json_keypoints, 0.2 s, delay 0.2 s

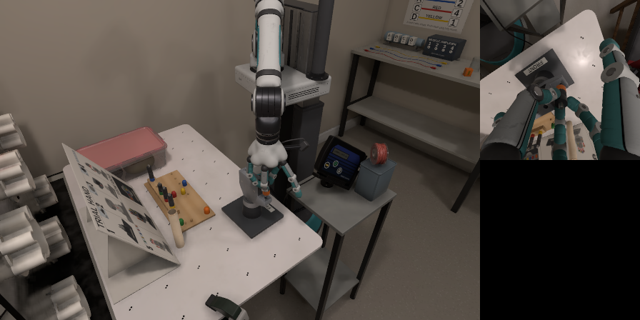R 383 525 182, 0 0 -100, 97 24 0, 15, tips 0 -12 146, 91 -30 145, 10 14 146, -10 14 146, -99 -32 140. Base. Camera 730 1063 743, -35 -72 -60, -89 46 -3
{"arm": {"points": [383.6, 525.1, 302.1, 365.9, 521.3, 182.2, 400.1, 529.6, 182.0], "thumb": [0.0, -12.4, 145.9], "index": [91.4, -30.1, 144.6], "middle": [10.3, 14.0, 146.4], "ring": [-10.1, 13.7, 146.0], "little": [-99.5, -31.9, 140.4]}, "base": [0.0, 0.0, 0.000]}

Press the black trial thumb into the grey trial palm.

{"arm": {"points": [379.3, 524.2, 300.6, 373.1, 522.5, 180.4, 393.0, 527.4, 181.0], "thumb": [0.0, 5.0, 134.7], "index": [91.3, -30.2, 144.7], "middle": [-3.6, -1.2, 134.4], "ring": [2.1, -1.3, 134.0], "little": [-99.8, -32.2, 140.4]}, "base": [0.0, 0.1, 0.000]}
